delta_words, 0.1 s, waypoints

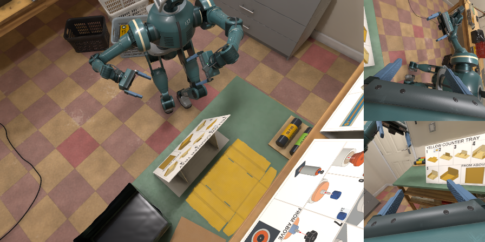R -237 1004 679, 92 24 -31, -32 1 -95, 110. L 21 891 682, -69 71 15, -34 -50 80, 110. Base. Camera 2038, -4 90 43, 100 4 0

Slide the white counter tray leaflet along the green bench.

R right 0 L down 1 tipaway 0 B547431545
